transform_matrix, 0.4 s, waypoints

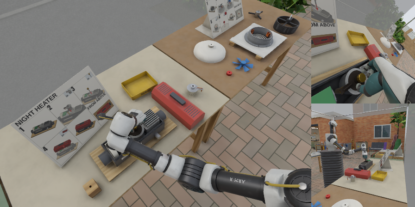R 562 -403 136, 1 1 -100, 3 -100 -1, 21, tips 15 22 124, 15 73 125, 6 43 74, -10 40 66, -21 39 59. Base. Camera 314 2 931, 19 -56 -80, -95 -31 -1
matrix: 1.000 0.028 0.005 0.562 0.028 -1.000 0.011 -0.403 0.005 -0.010 -1.000 0.136; gripper: 0.021; thumb: 0.015 0.022 0.124; index: 0.015 0.073 0.125; middle: 0.006 0.043 0.074; ring: -0.010 0.040 0.066; little: -0.021 0.039 0.059
base: 0.000 0.000 0.000

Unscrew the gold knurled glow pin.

matrix: 0.868 -0.496 -0.003 0.562 -0.496 -0.868 0.005 -0.402 -0.005 -0.003 -1.000 0.136; gripper: 0.012; thumb: 0.015 0.028 0.124; index: 0.015 0.065 0.126; middle: 0.006 0.044 0.074; ring: -0.010 0.040 0.065
base: 0.000 0.000 -0.001
